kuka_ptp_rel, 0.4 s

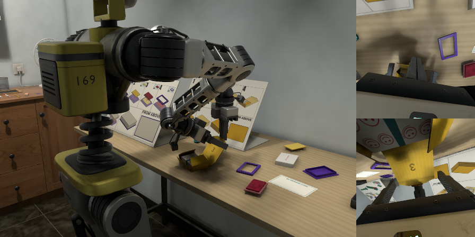R joints 85 -8 -133 104 -147 98 -34, 425 -15 82, 84 -22 -50, 25 97 0, 109. L joints 97 0 -124 75 -72 60 53, 457 -22 91, 0 0 -100, -25 -97 0, 1. Torso joints 479. Base. Camera -330 -755 461, 60 76 -27, 78 -62 -1

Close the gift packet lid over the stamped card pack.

R: PTP_REL {A1 -0.09, A2 -0.74, A3 1.45, A4 2.50, A5 1.61, A6 2.23, A7 0.79}
L: GRIP(5.4)
